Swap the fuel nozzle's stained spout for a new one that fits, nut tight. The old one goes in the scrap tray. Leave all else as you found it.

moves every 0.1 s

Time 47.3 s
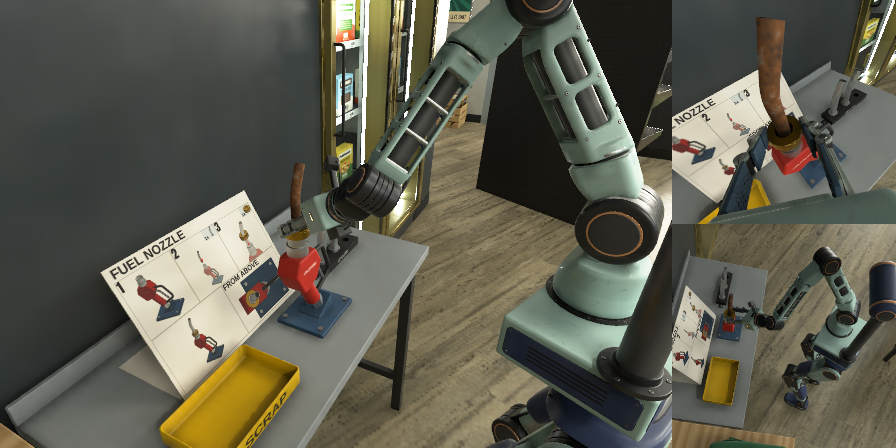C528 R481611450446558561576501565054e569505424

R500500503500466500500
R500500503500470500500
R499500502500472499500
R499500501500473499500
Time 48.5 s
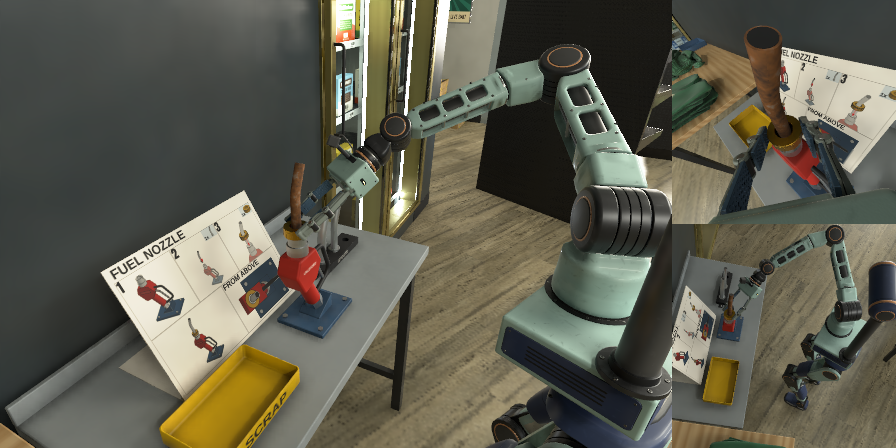C528 R482612453431560460450500587054e615540479

R496500501500464502500
R496500501500462502500e454557517
R496501501499462502500e440545506
R496501501499468502500e438531497
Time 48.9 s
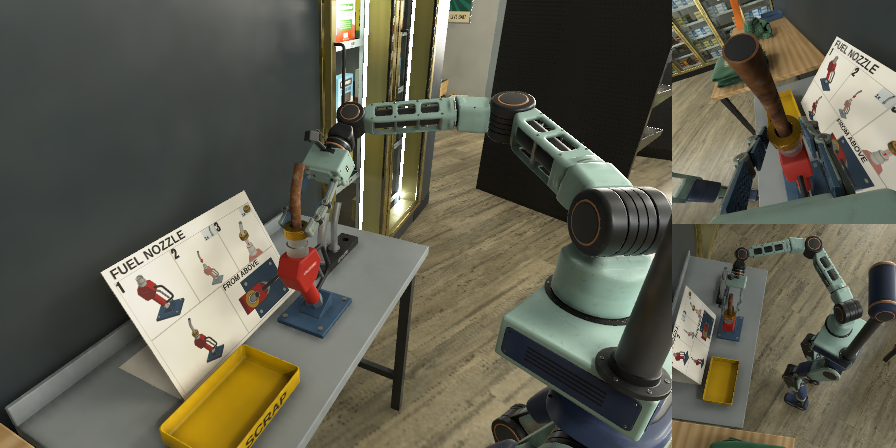C528 R481612454464559428411501545054e596563487

R497501500500478502500
R498501500500490501519
R499501499500504501500
R499500498500518502500
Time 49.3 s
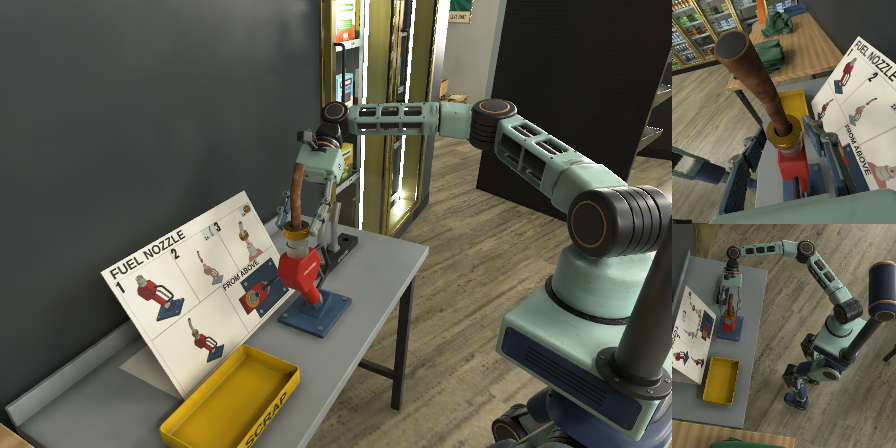C528 R481612454469559425408501539071e586567485

R500498498501530501500
R501498498500539501500e568471502
R502498497500542501500e562460492
R501497496499542501500
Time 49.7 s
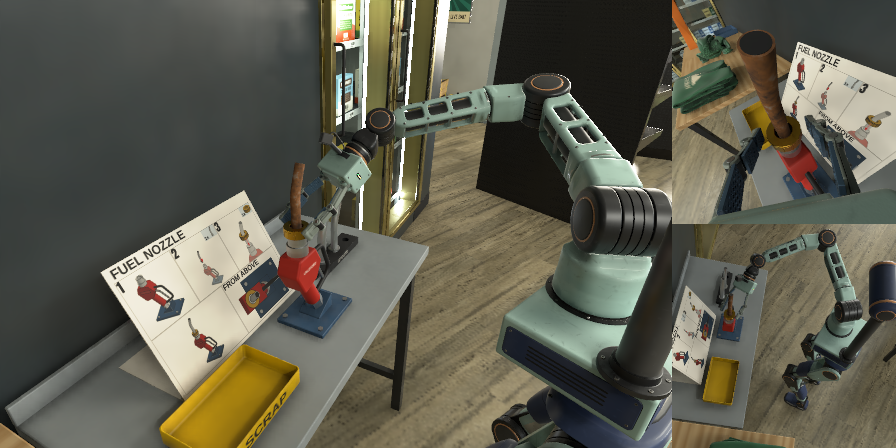C528 R481612453434559454442499582073e611554486

R500499495499539501500
R501500495499535501500
R500500496499531500500
R500500497499530499500
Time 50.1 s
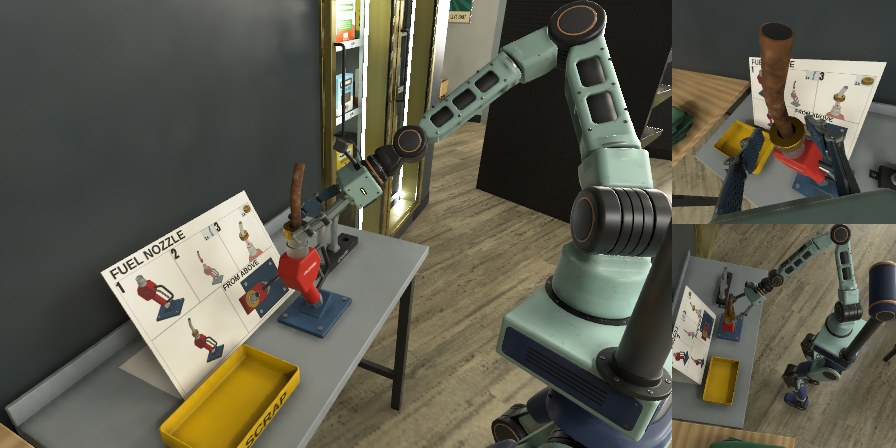C528 R481611451419558491490501599073e610521466

R500501499500530499500e454444431
R499500500501531500500e454459434
R499499500501531500500e457472440
R499498500501531499500
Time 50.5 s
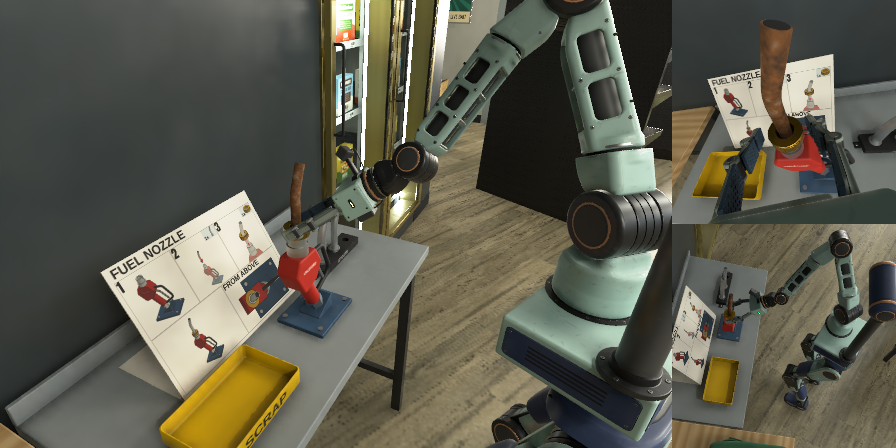C528 R481611451423558528535501594073e592503440

R499499499501531499500
R499499498501531499500
R498500498500534499500e460511487
R496501497499540499500
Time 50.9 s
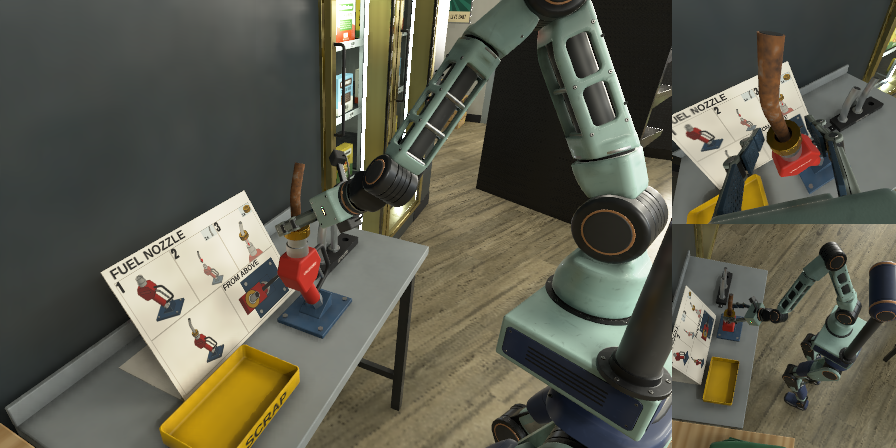C528 R480610451446557561575501566073e576503427

R496503496499545499500
R496503495499548498500
R496503495500548498500
R495503496500545499500
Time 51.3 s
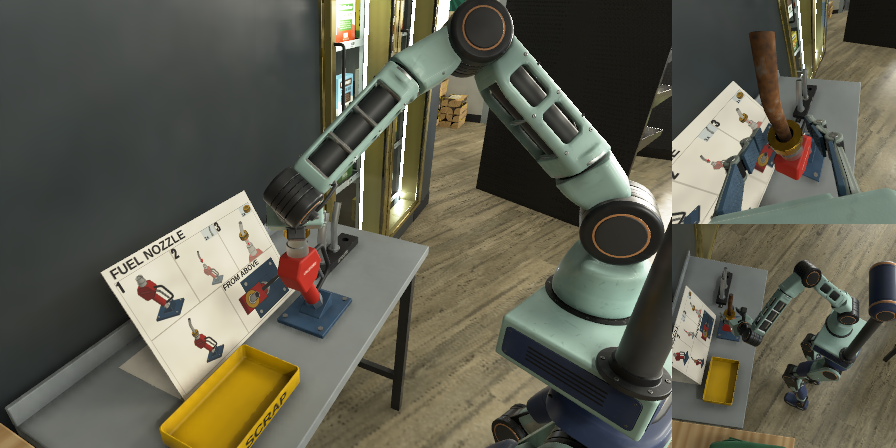C528 R479610450500558581600500501073e550518424

R495503497500541499500
R497502499500531500500
R498502500500520500467
R499502500500511500500
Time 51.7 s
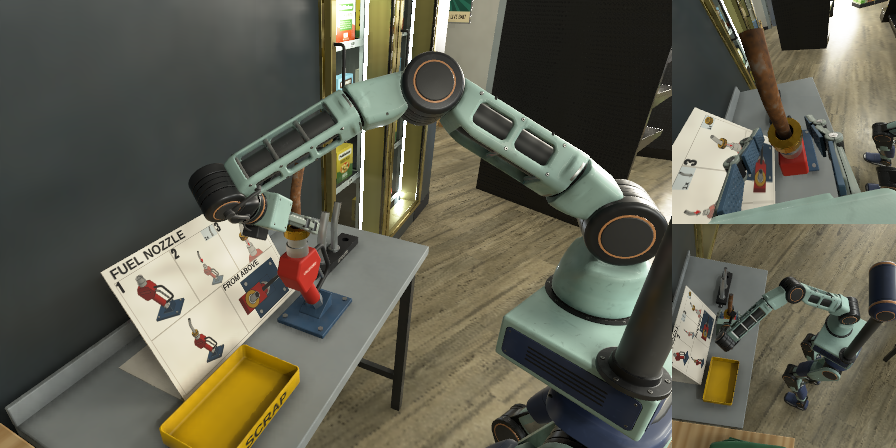C528 R478610450533559574591499460071e535536419

R499502499500505500500e494507493
R499501500501498500500e502493491
R501500500501491500500e509483495
R502500500500480501500
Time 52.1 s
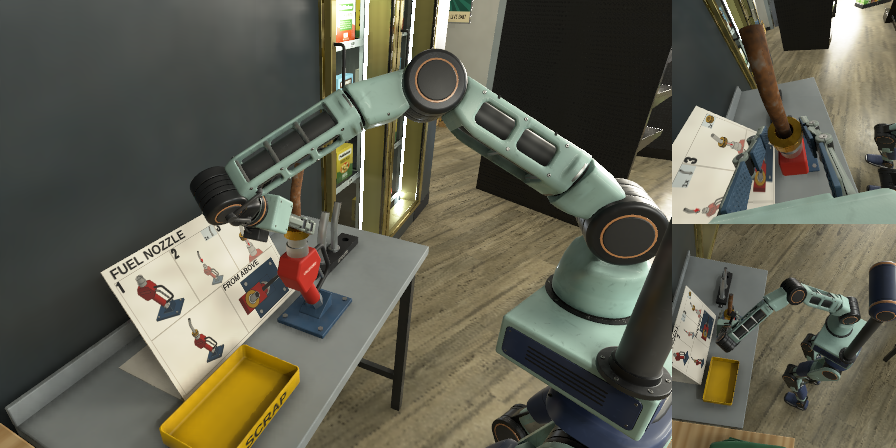C528 R478610450527558577594500466054e535534417

R502499500500471500500
R502499500500465500500
R503499501500465500500
R503499501499465500500
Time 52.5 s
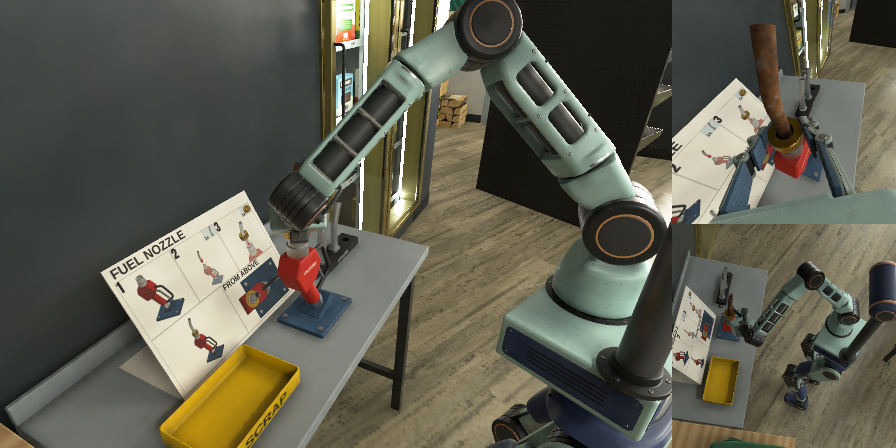C528 R479610450483558580598501520054e551516419

R502499502500464499500
R502499502500464499500
R502499502500464499500
R501499502500467499500e541483509
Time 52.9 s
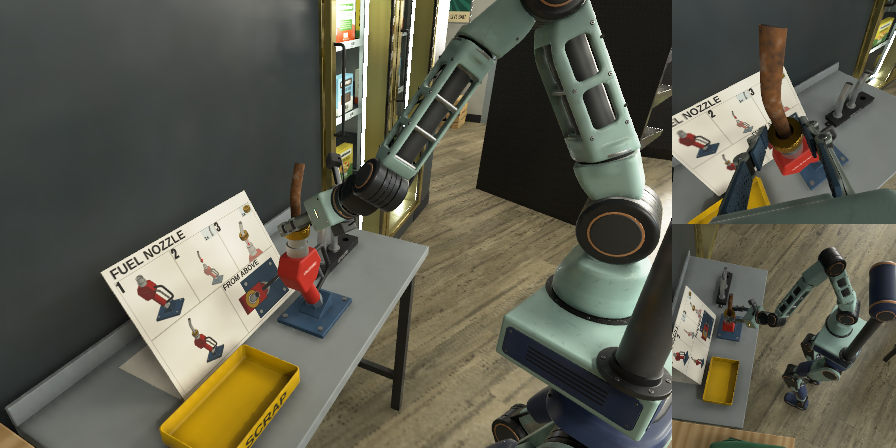C528 R480610450442558558571501570054e572502420

R501499502500470499500
R501500501500478499500
R501500500501485500500
R501499500500492500500
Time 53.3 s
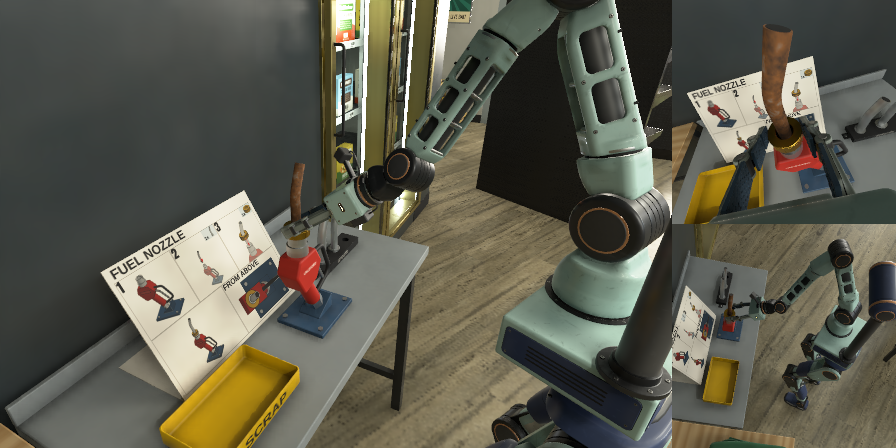C528 R481610451428558538546500589054e584499425

R500498500
R500497500
R500496499
R500496500
